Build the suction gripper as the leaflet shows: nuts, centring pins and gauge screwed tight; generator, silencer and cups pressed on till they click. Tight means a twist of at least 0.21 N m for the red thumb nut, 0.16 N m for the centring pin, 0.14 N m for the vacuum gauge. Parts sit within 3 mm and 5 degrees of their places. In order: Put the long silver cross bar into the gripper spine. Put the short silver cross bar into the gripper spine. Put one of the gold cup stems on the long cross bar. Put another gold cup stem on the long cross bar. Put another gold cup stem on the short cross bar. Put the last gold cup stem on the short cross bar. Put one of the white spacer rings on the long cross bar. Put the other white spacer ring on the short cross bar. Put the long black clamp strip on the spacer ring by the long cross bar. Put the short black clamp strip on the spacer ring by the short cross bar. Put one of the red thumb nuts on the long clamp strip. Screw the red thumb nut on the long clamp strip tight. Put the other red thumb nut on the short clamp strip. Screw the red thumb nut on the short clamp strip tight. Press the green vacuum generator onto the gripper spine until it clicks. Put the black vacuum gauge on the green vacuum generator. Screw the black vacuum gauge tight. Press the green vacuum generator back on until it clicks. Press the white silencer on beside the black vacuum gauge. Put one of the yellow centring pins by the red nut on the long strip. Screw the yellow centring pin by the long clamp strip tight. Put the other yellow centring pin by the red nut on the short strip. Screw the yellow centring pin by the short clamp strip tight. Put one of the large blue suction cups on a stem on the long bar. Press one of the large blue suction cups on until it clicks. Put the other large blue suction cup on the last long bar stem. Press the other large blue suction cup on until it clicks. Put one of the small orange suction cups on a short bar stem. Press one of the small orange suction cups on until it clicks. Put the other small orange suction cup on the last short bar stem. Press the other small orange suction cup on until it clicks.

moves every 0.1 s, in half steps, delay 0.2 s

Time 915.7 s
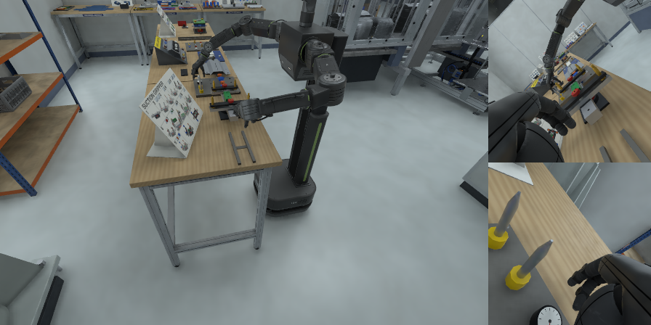C542 R424660646500600499418499442058t513493604i515587605m504542579r491534555l482533550e508585677 L503630461493594533522534409052t513493605i520429606m506428605r491466555l482467550e579586442

Rm501498494
Rm500500496
hold
hold
Rm500500499
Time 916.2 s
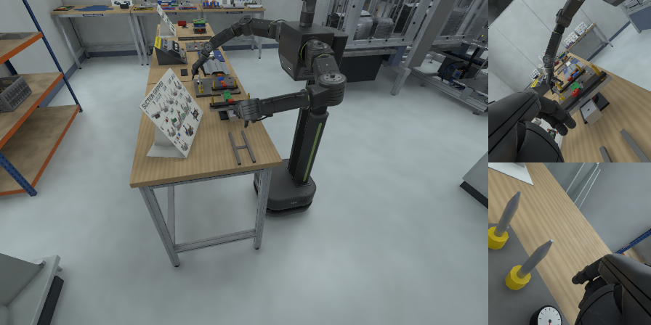C542 R424660646500600499418499442060t513489603i513588604m505537562r491534555l482533550e508585677 L503630461493594533522534409052t513493605i520429606m506428605r491466555l482467550e579586442

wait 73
R502502501t500510501i500496501
R502506504t500516501i500490501
R502512504t500517501i500488501
R504518505t500507501i500490500
R503522502t499502501
R502526501t500511500i500493501m500500499r500500499
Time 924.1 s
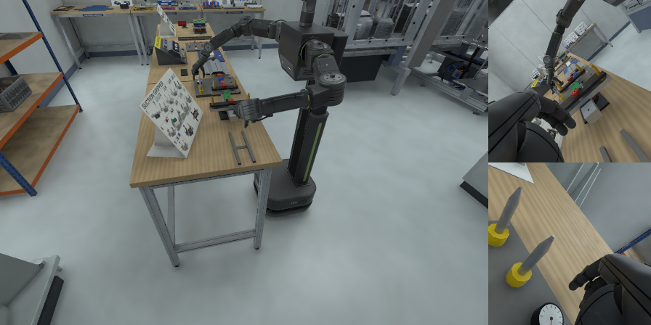C542 R424662647500600499418499442038t513506604i513576606m505537562r491534555l482533550e508586676 L503630461493594533522534409052t513493605i520429606m506428605r491466555l482467550e579586442

R502526501t500502500i500499500m501500500r500499500
R502524501t500501499i499497499m500500501
R503518500t500506499i500492499m500500499
R503512500t501522496i501477496m500500497r500500498l500500498
R502506501t500499500i500501500m500499500r500501500l500501500
